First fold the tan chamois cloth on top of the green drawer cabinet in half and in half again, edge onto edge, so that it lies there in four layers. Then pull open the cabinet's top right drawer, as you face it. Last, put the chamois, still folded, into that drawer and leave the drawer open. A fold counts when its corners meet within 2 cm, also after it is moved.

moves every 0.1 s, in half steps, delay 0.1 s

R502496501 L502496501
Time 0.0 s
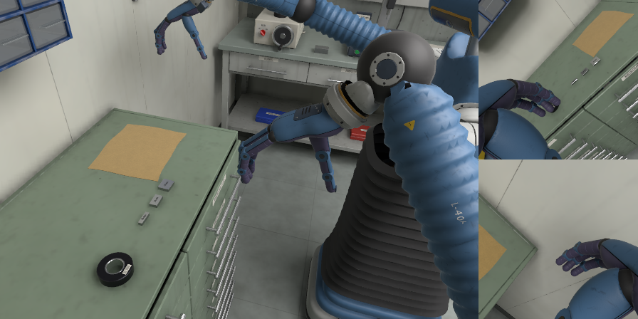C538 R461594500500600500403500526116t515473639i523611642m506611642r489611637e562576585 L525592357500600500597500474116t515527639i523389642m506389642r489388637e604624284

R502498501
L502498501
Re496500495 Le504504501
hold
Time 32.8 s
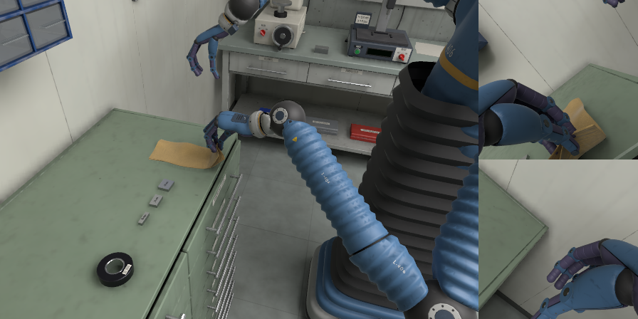C538 R480612507497599490403500526047t514510644i523572642m506572642r489573638e579515597 L490636444464590524588541477001t515469644i523453643m506451643r489458638e594642330

L448454515490500467500
L444460516490500467500
L444466516492500471500
L448470515493500475500e423464552
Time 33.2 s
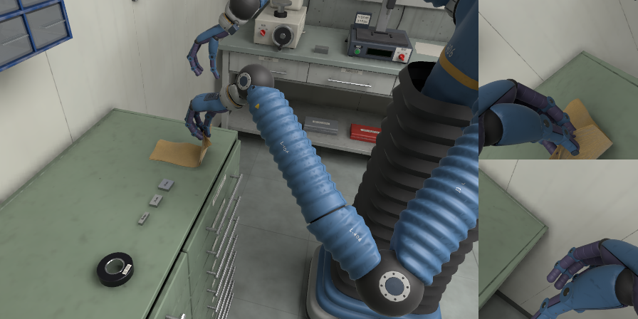C538 R480612507497599490403500526047t514510644i523572642m506572642r489573638e579515597 L479627447491598518596513476001t515469644i523453642m506451643r489458638e568632343

L456472513494500479500
L476480509496500487500
hold
hold
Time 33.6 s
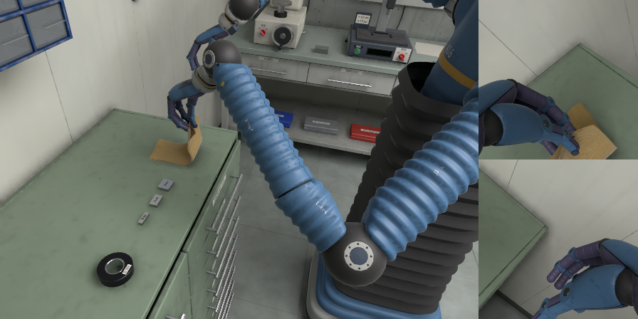C538 R480612507497599490403500526047t514510644i523572642m506572642r489573638e579515597 L472623449504599514597500475001t515468644i523453642m506451643r489458638e560628349

L504496499
hold
hold
hold
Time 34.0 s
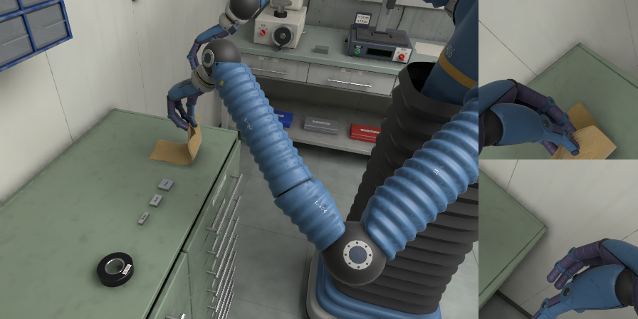C538 R480612507497599490403500526047t514510644i523572642m506572642r489573638e579515597 L472623449504599514597500475001t515468644i523453642m506451643r489458638e560628349

L483506507499500490500
L465514510496498478500
L451522512492496471500
L448526515490496467500
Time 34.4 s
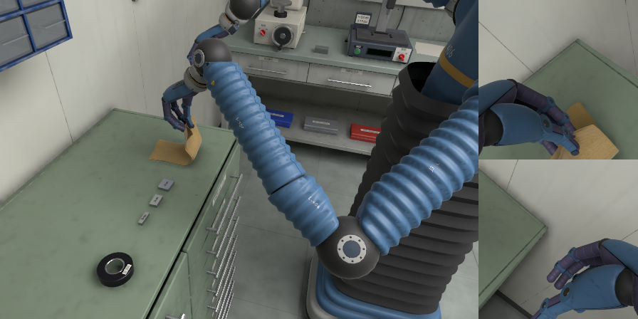C538 R480612507497599490403500526047t514510644i523572642m506572642r489573638e579515597 L467626450514598512597489476001t515468644i523453642m506451643r489458638e554626356

L448528513493498469500
L451528512494498473500
L457530511494498479500
L462530511494498481500
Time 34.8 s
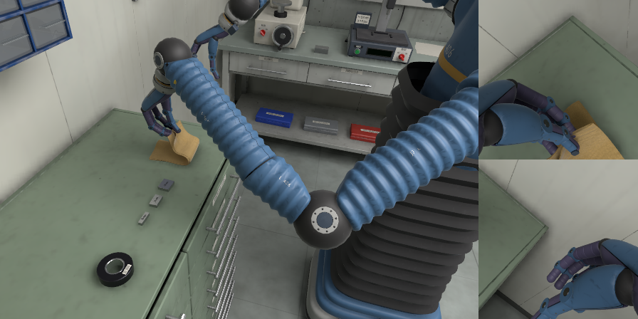C538 R480612507497599490403500526047t514510644i523572642m506572642r489573638e579515597 L458632452533594508593469479001t515468644i523453642m506451643r489458638e547622366

L465530510495500485500
L467530510496500487500
L471528507497500488500
L475524507497500490500
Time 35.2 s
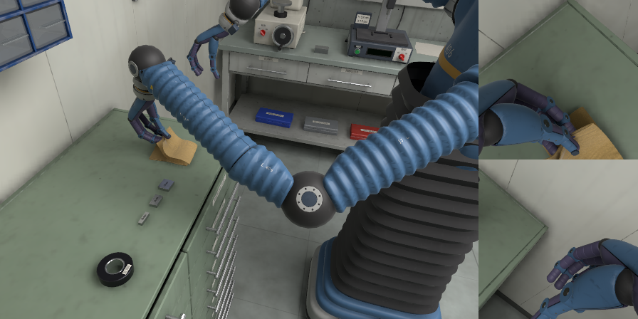C538 R480612507497599490403500526047t514510644i523572642m506572642r489573638e579515597 L451639454546589505588456480001t515468644i523453642m506451643r489458638e541619375

L485512505t501490500i499505498m500504498r500498500
L493500504t500495500i499500499m500500499r500494500
L497492503t500502500i500494500m500495499r500488500
L499492502t500500499i500496500m499498499r500492500
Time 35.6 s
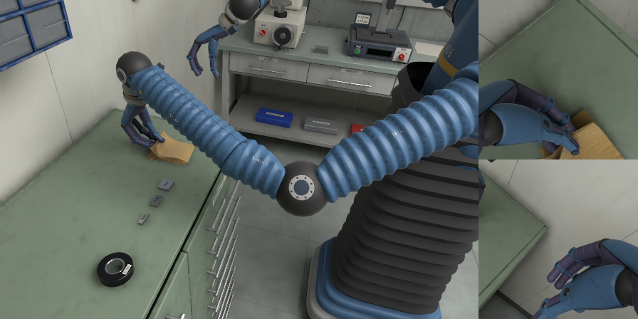C538 R480612507497599490403500526047t514510644i523572642m506572642r489573638e579515597 L447642455550587504585452481002t515468644i523452643m507450643r489455637e539617380

L499492502t500504500i500494499m499495499r500493500
L499492502t500502500i500498500m500499500r500498500
L497494503t500506500i500496500m500496500r500496500
L497494503499500502500t500502500i500499500m500499500r500498500
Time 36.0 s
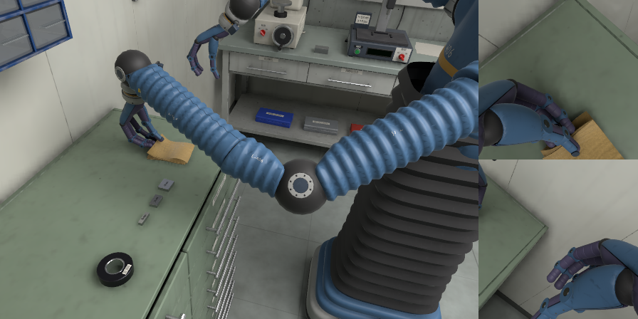C538 R480612507497599490403500526047t514510644i523572642m506572642r489573638e579515597 L445642455549587504586452481010t515471644i523446642m506446642r489445637e538616381

L499494502500500506500t500505500i500496500m500496500r500495500
L499494502500500513500t500502500i500499500m500499500r500499500
L496498501500500523500t500505500i500496500m500496500r500496500
L497502503503500530500t500502500i500499500m500499500r500499500
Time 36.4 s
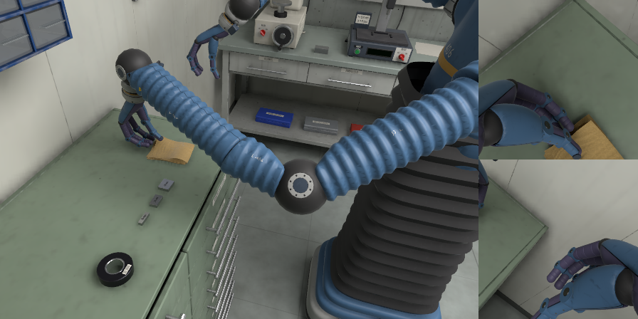C538 R480612507497599490403500526047t514510644i523572642m506572642r489573638e579515597 L444642455544590504589458481016t515474644i523443642m506443642r489442637e540617379

L497504503502502535500t500505500i500496500m500496500r500496500
L499504504501502537500t500502500i500499500m500499500r500499500
L497502505502502537500t500505500i500496500m500496500r500496500
L497504505502502537500t500502500i500499500m500499500r500499500
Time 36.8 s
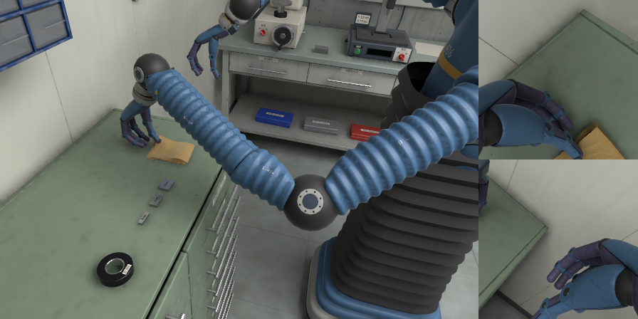C538 R480612507497599490403500526047t514510644i523572642m506572642r489573638e579515597 L442643456519598505596482479023t515478644i523439642m506439642r489438637e546623371

L499504502501500533500t500504500i500496500m500496500r500497500
L499500504502500529500
L501482502501502516500e507502488
L506462500t500501500i500499500m500499500r500498500e496488493
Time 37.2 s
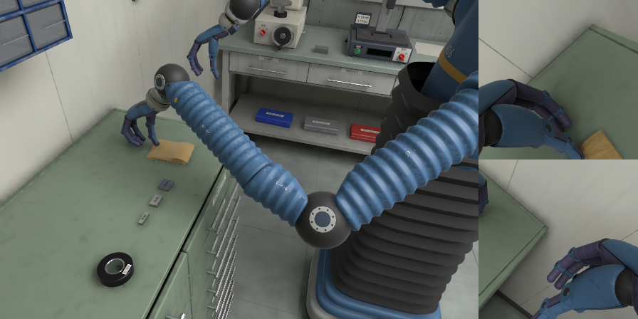C538 R480612507497599490403500526047t514510644i523572642m506572642r489573638e579515597 L439645457499600506598502479031t515482644i523436642m506436642r489435638e550627367

L528446496502500501500t500501500i500499500m500499500e499488484
L553448491504502501500t500502500i500498500m500498500r500498500
L576456482507502502500t500503500i500498500m500498500r500498500
L587466478507502502500t500502500
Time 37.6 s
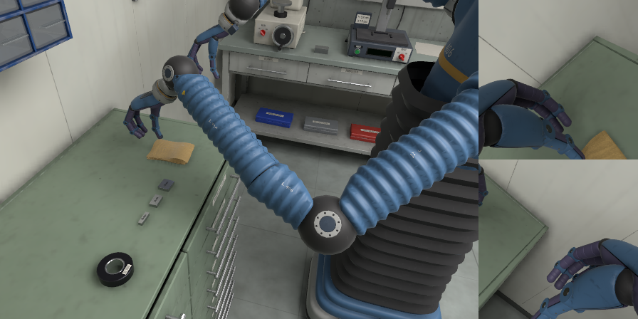C538 R480612507497599490403500526047t514510644i523572642m506572642r489573638e579515597 L446635455495600508597506477035t515483644i523434642m506433642r489433638e553626359

L594474479506504500500t500503500i500497500m500497500r500497500
L592474479506504500500t500501500i500498500m500498500r500498500
L588476480506504500500t500503500i500497500m500497500r500497500
L584476481506504500500t500502500r500499500
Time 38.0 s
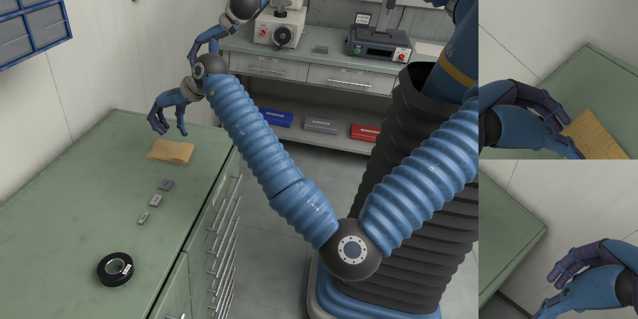C538 R480612507497599490403500526047t514510644i523572642m506572642r489573638e579515597 L465630450494599513597509476041t515486644i523431642m506431642r489430638e562629347

L571480485506504498500t500503500i500497500m500498500r500498500
L553484489504502499500
L530490495i500499500m500499500
hold
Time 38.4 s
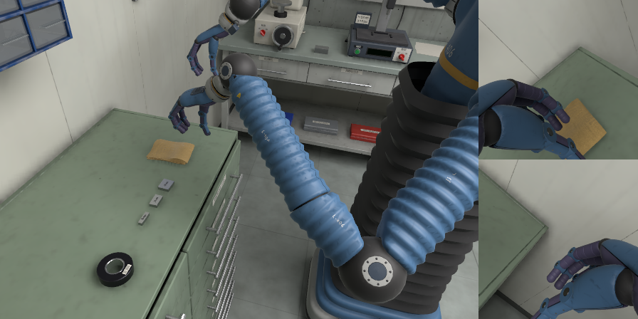C538 R480612507497599490403500526047t514510644i523572642m506572642r489573638e579515597 L478626448494598517596511474046t514489644i523428642m506429642r489428638e568630340

hold
hold
hold
Le492482488
